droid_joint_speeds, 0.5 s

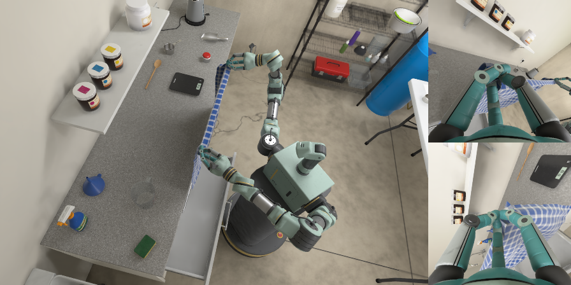R joints 87 135 -16 106 131 -120 -111, 39 -661 1359, 61 -67 -42, -16 42 -89, 0, tips 0 -6 146, 5 3 147, -9 -1 147. L joints 135 5 -105 95 -20 -8 -46, 436 -279 1355, 23 -97 -9, -38 -17 91, 14, tips 0 -9 141, 4 15 142, 19 -7 137. Torso joints 334. Camera 765 154 2348, -34 -38 -86, -84 53 10

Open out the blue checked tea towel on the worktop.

[0.00, 0.00, 0.00, 0.00, 0.00, 0.00, 0.00, 0.71, 0.000, 0.000, 0.000, 0.000, 0.000, 0.000, 0.000, 0.000, 0.000, 0.00, 0.00, 0.00, 0.00, 0.00, 0.00, 0.00, 0.68, 0.000, 0.000, 0.000, 0.000, 0.000, 0.000, 0.000, 0.000, 0.000, 0.000]
